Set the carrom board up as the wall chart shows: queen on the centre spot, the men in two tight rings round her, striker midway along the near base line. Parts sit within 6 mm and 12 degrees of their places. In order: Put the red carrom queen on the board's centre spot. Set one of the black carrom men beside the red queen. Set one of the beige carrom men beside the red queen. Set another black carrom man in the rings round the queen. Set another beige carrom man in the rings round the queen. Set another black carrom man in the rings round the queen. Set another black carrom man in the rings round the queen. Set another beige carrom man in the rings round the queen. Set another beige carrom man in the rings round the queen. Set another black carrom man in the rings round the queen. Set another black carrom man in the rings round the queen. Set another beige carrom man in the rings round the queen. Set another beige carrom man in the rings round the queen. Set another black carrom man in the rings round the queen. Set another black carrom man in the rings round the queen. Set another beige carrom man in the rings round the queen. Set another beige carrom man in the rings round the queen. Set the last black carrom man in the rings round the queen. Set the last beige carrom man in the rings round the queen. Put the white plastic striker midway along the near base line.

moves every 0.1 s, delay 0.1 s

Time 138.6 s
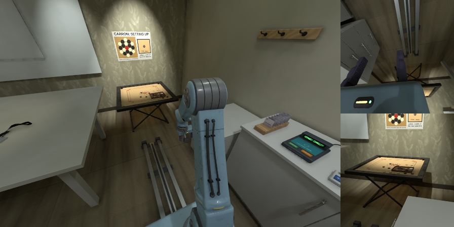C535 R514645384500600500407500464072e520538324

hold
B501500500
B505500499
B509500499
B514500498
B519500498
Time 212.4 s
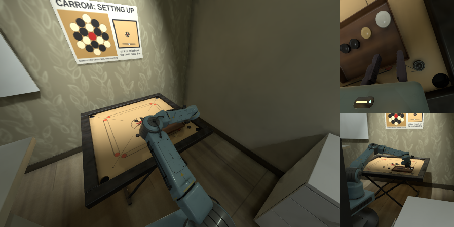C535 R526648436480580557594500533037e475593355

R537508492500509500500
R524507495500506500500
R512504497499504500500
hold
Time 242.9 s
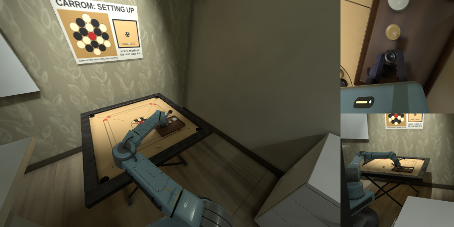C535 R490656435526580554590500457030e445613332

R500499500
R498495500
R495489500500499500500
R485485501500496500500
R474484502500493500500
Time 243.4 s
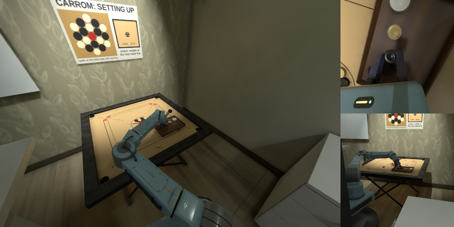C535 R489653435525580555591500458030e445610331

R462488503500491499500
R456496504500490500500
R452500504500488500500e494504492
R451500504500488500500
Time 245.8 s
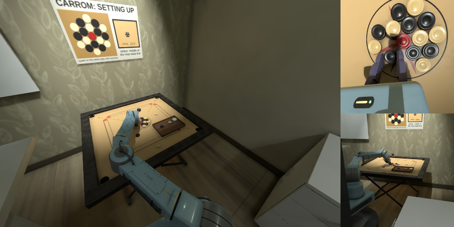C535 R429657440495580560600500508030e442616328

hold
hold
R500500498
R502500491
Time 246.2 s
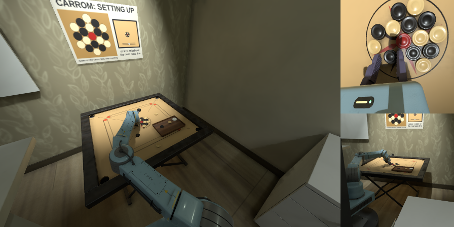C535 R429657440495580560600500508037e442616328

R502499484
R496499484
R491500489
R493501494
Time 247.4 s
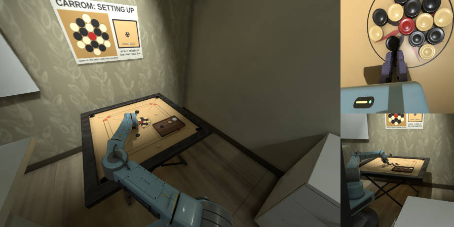C535 R427657433495580560600500508010e438615321

R500500501
R499500505
R499500510
R500500512
R500501512
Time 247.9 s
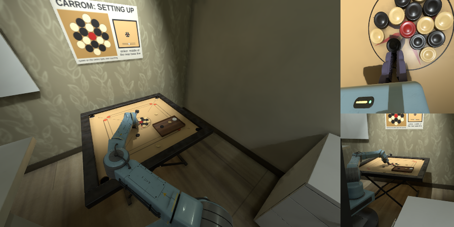C535 R426657436495580560600500508010e440615325

R499501512
R499501511
R500501508
R500500504
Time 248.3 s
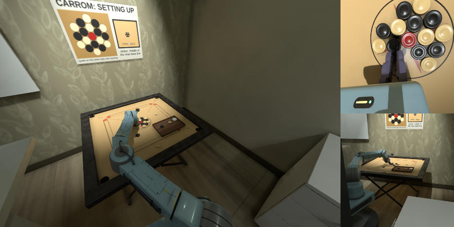C535 R426657441495580560600500508010e443616330

R500496498
R502490492500500500527
R507485481
R512485469e482487466
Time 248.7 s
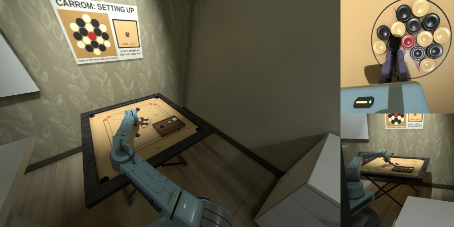C535 R427654439495580560600500508014e441613326

R515489460
R517497455
R518501454
R518503456e487494458
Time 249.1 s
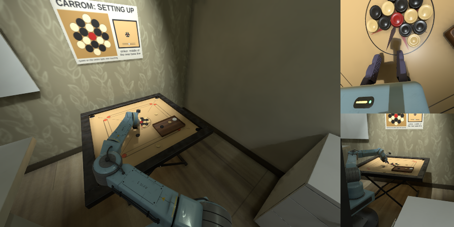C535 R434651422495580560600500508037e433607307

R514505466
R509506476
R505504489
R502502496
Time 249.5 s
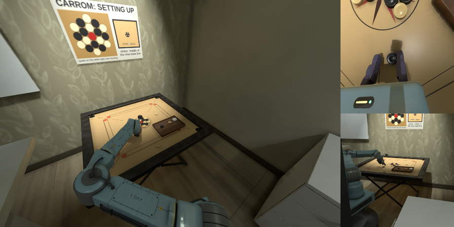C535 R439653409495580560600500508037e431607297

hold
hold
R499504500
R499507500
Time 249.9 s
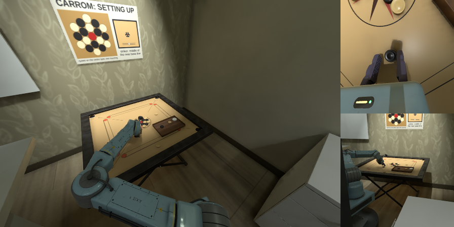C535 R439653408495580560600500508037e430607297

R500509500
R500509500
R499506500
R498503500
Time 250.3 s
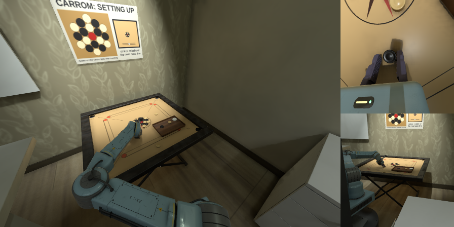C535 R439657408495580560600500508037e430609297

hold
hold
R500500500500500500490
hold
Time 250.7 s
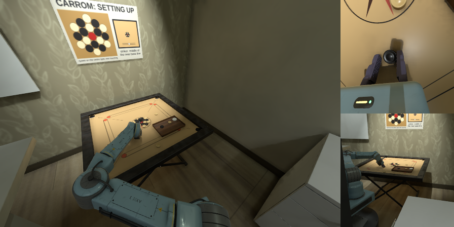C535 R438657408495580560600500508037e430609297

hold
R500500500500500500494
R500499500
R499494502
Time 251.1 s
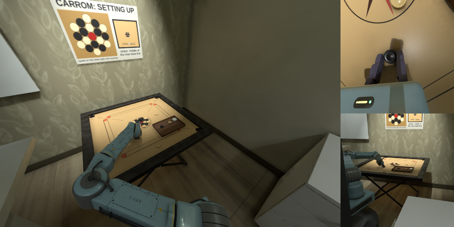C535 R438657408495580560600500508030e430609297

R498489505
R493486516
R487485528e507500526
R484491538
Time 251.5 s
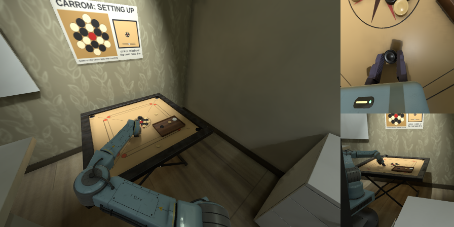C535 R436653413496580560600500508030e432607303

R481497542
R481501544
R481503542
R486505532
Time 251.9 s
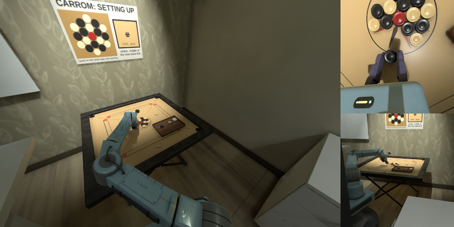C535 R428651431496580560600499507030e439611321

R491505520
R495504510
R498502503
hold
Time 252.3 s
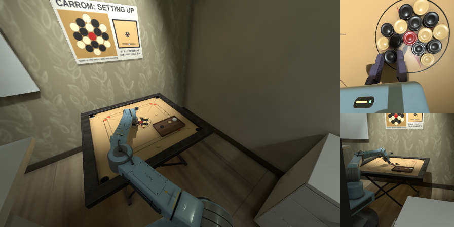C535 R425653439496580560600500508030e442613328

hold
R500504500
R501507501
R501509502
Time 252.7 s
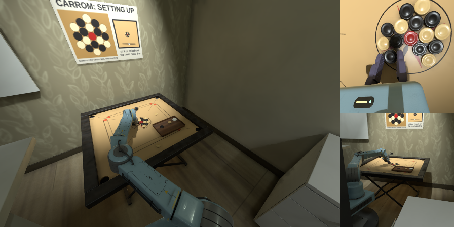C535 R425655439495580560600500508030e442614328

R500509503
R499507503
R500503502500500500514
R500500500500500500507
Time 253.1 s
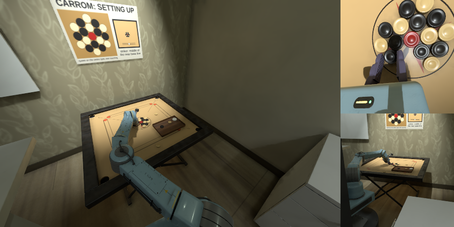C535 R425657440496580560600500508030e443616329

hold
hold
R500499500
R502495500
R507489501
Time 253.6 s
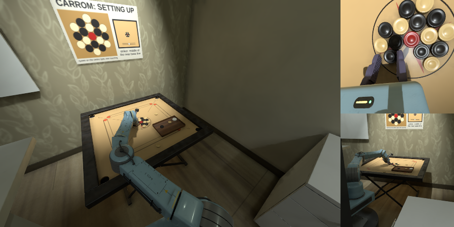C535 R425657440496580560600500508037e443615329

R517484501e500492499
R528482502e501488499
R538485503
R546491505
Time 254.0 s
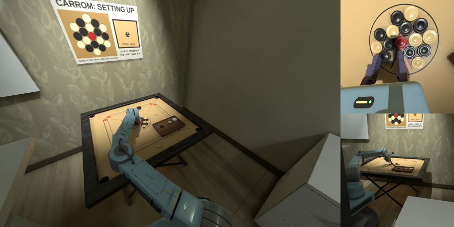C535 R434650440495580560600500508037e443610328

R549496505
R550499505
R550499504e508492509
R549500504e510494513
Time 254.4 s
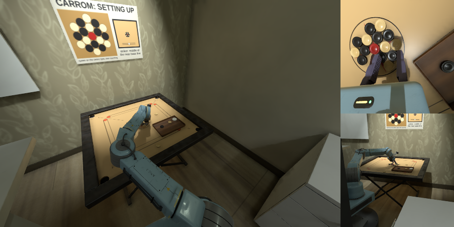C535 R455648443495580560600500508037e446605331

R549500504e512492514
R551500505e514492515
R550500505e516493517
R550501505e517494518
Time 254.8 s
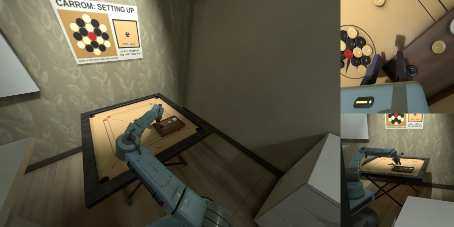C535 R477648444495580560600500508037e452602338

R546501504e518495519
R543503504e517497517
R532506502e514500514
R520506502e509501509
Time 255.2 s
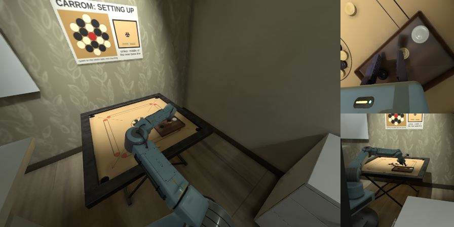C535 R496650446495580560600500508037e459600345

R509503501e504501504
R503501500e501501502
hold
hold
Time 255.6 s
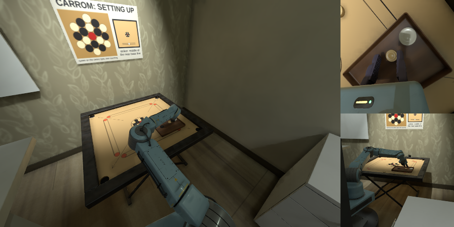C535 R500651446495580560600500508037e460601346

R500504500
R500507500
R500507500
R500506500
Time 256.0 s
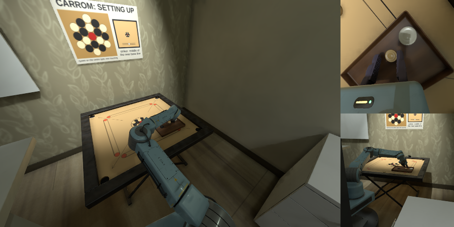C535 R500653446496580560600500508037e460602346

R500508500
R500508500
R499506500
R498503500
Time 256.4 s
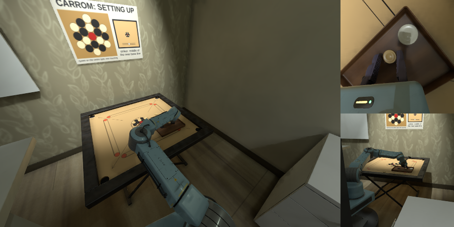C535 R500656446495580560600500508037e460604346

R498501500
hold
R500500500500500500490
hold
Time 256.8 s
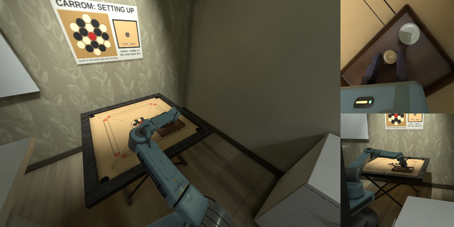C535 R499656446495580560600500508036e459604346

hold
R500500500500500500494
hold
hold
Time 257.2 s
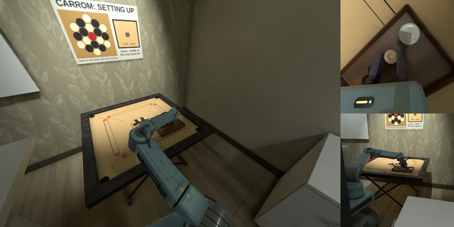C535 R499656446495580560600500508030e459604346

R500499500
R498495499
R495489499
R484484497
R472483494
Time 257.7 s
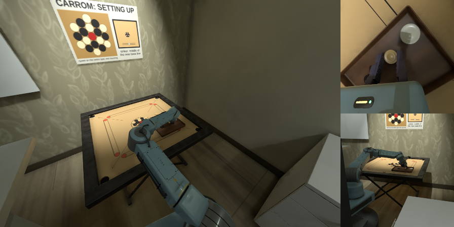C535 R497653446496580560600500508030e458601344

R459488492e481499479
R452496491e479505478
R448500490e479507478
R449499490e481506478
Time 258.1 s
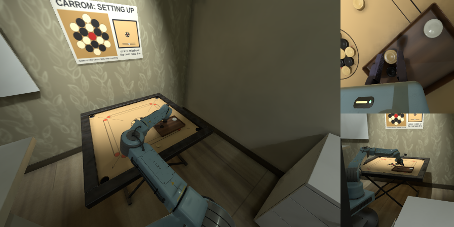C535 R479649443495580560600500508030e450602335

R449500490e483506479
R448500490e484507479
R448500490e486508482
R449501490e488509484
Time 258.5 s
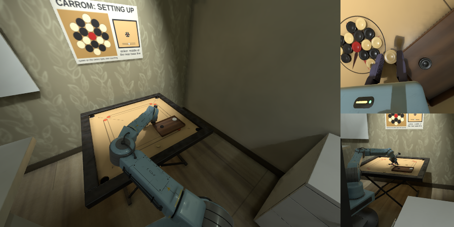C535 R457649438496580560600500507030e443605326

R452505490e489512486
R455509491
R466510493
R479508496
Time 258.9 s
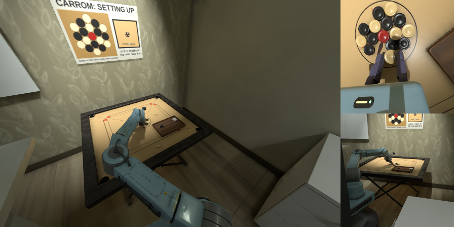C535 R437652434496580560600500508030e439610321

R491504498
hold
hold
hold
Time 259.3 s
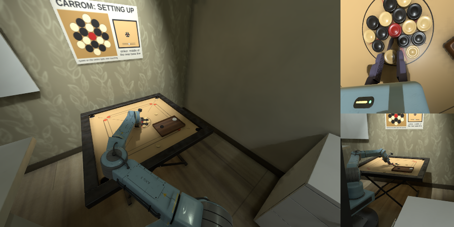C535 R433653433496580560600500508030e439611321

R500504501
R501507501
R501509500
R500509500
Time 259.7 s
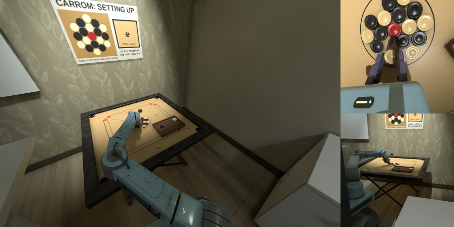C535 R433655434495580560600500508030e439612321

R499507500
R500503500500500500514
R500500500500500500507
R500500500
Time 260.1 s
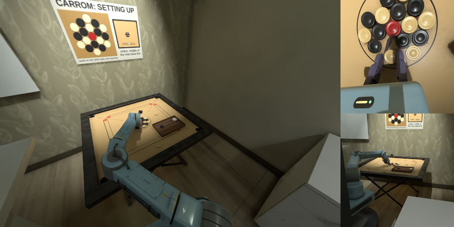C535 R433657434495580560600500508042e439613321

hold
R501500498
R502500491
R501500485
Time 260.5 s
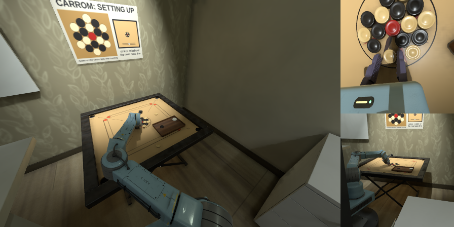C535 R434657432495580560600500508037e438612319

R496500485
R491500489
R493500494
hold
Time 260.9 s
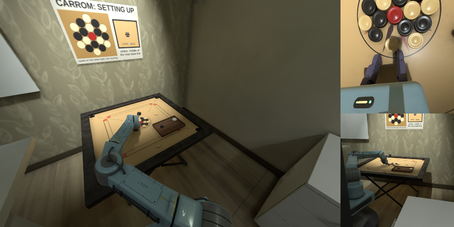C535 R431657427495580560600500508037e436612315

hold
R500500500500500500473
hold
hold
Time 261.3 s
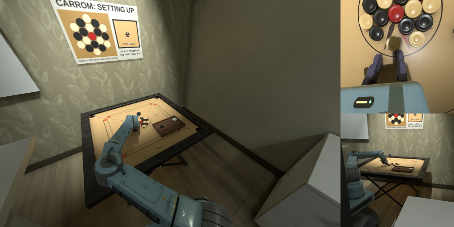C535 R431657427495580560600500508024e436612314

hold
hold
hold
R500500501
R500500505
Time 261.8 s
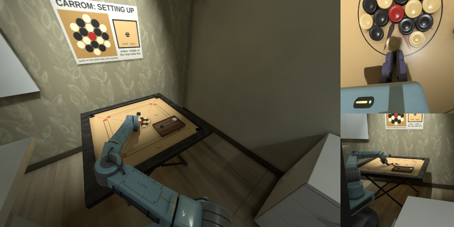C535 R431657427495580560600500508009e436612315

R500501510
R499501512
R499501512
R499501512
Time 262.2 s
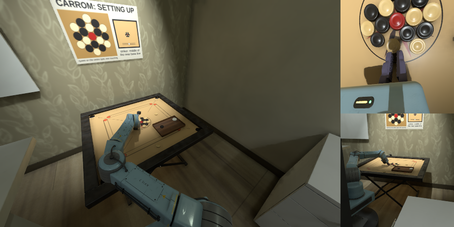C535 R431657432495580560600500508009e438613319

R499501512
R500501508
R500500503
R501495499
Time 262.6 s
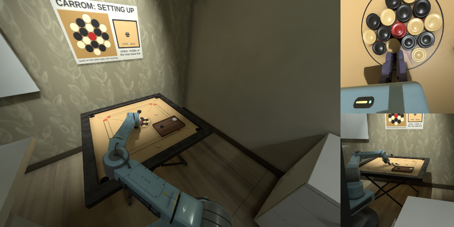C535 R431657435496580560600500508010e439613323

R504489494500499500528e497495493
R514483484
R524483475500498500500
R531485468500498500500
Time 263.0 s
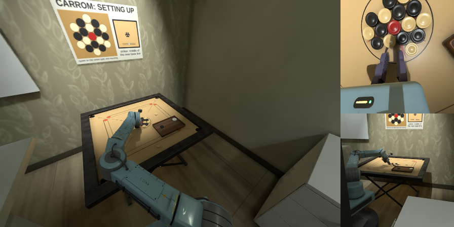C535 R436651429494580560600500510034e437608316

R535491464499498500500
R536496462499497500500e494483472
R537499462500497500500
R537500462500497499500
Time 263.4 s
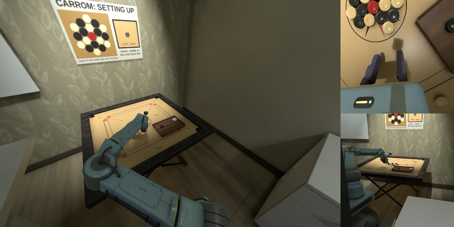C535 R451649413491580560599500514038e434599304

R538500462e498486479
R537501462499498500500e499488482
R537501462499497500500e499489484
R536505463500497500500e500492489
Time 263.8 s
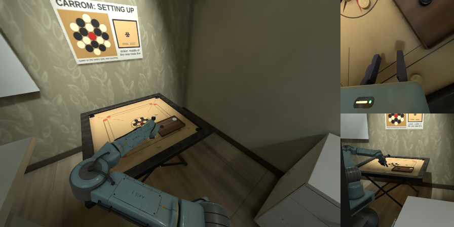C535 R467649397489580559598500518038e434594296

R534510465500498500500e500495493
R527511473499498499500e500499498
R518508482
R509505491
